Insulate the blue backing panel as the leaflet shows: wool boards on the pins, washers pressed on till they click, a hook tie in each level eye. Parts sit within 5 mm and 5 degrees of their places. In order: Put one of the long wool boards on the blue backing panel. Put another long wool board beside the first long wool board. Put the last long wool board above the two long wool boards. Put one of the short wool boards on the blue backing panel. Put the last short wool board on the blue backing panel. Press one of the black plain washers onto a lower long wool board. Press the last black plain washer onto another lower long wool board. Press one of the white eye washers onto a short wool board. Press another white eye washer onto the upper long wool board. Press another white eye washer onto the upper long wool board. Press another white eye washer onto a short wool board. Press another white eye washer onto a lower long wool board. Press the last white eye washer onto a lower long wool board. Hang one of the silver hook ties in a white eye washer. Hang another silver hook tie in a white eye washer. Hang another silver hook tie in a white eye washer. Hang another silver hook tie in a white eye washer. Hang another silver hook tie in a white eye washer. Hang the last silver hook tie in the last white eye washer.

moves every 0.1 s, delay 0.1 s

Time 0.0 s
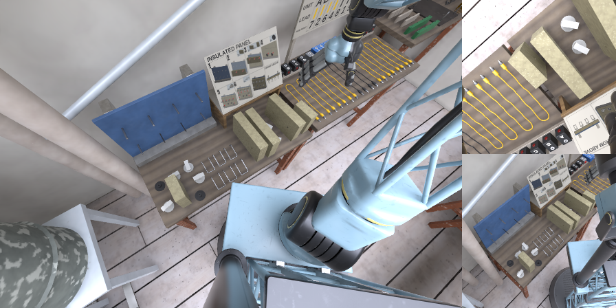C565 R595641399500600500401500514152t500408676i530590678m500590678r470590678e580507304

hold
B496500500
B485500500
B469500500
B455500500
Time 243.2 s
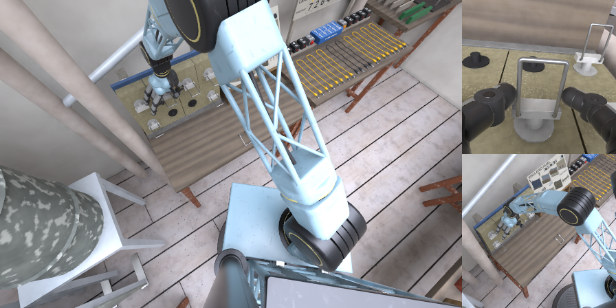C565 R427677406484598512420494441047t500464676i530594677m500535678r470594676e495536328

Rt500495500m500504500
Rt500496500i500504498m500503500r500504498
Ri500516491r500515492
Ri500519489r500520489
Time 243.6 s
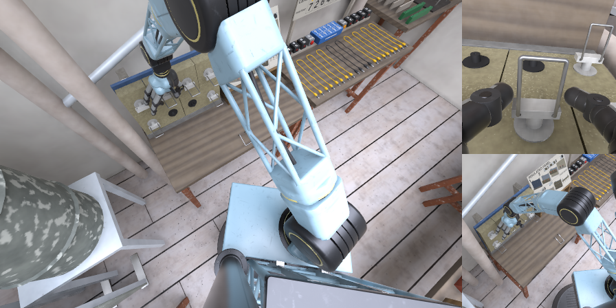C565 R427677406484598512420494441054t500460676i530596676m500538678r470596675e495536328

Ri500519488r500520488
Ri500516489r500516489
Ri500512491r500511492
hold
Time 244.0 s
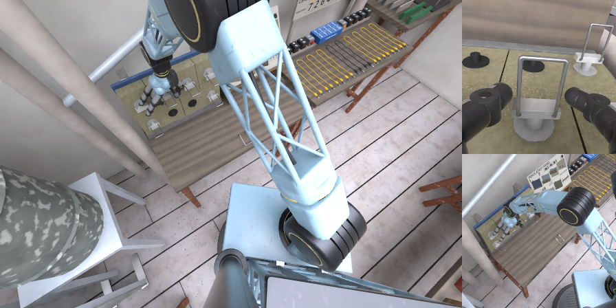C565 R427677406484598512420494441055t500460676i530620661m500538678r470620661e495536328

Ri500503497r500503497
R504495495t500501500m500499500r500502498
R509487487r500503497
R516483480i500503497
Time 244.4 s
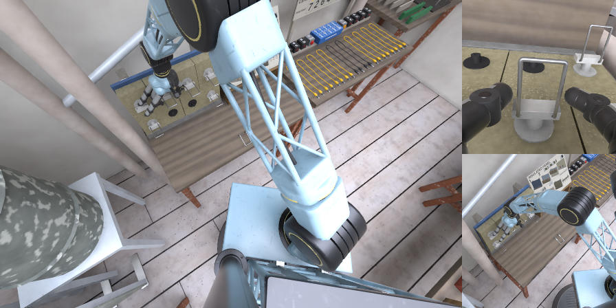C565 R428676404484598512420494441055t500460676i530622660m500538678r470622660e496535327

R523486477501500501500i500505496r500504496
R533496479502500501500
R543507481503500502500i500503497
R550517484504501503500r500504496
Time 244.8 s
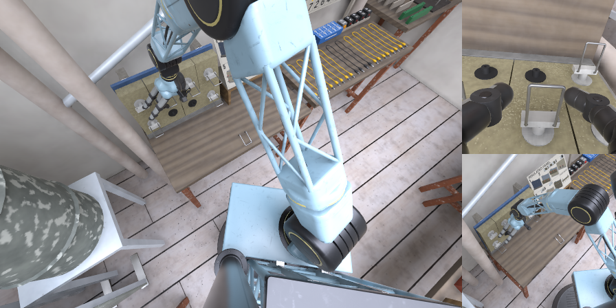C565 R439673396483597515420495441054t500460676i530625657m500537678r470622660e503526321

R553525487505501503500
R552529489505500503500
R551531491505500503500
R550532493506500503500
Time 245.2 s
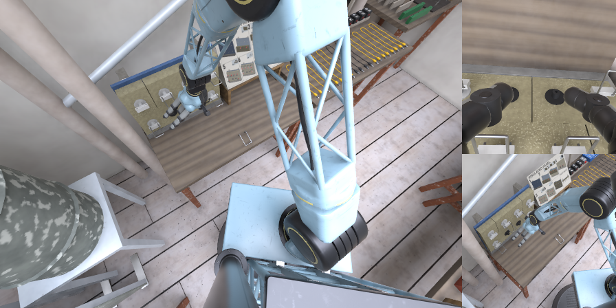C565 R459683391478595522420495441054t500460676i530625656m500537678r470622660e514522323

R548532494505500503500
R547533494505500503500
R549534495505500504500e538516536
R550534494506500504500e541521538
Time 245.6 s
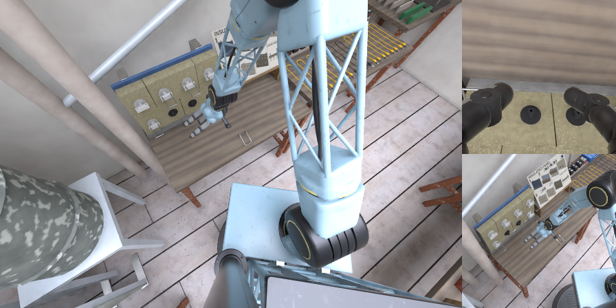C565 R479696389474592529420496441054t500460676i530625656m500537678r470622660e525525333

R550534494506500504500e543524538
R549534494505500503500e542528537
R548535494505500503500
R548536495505501504500
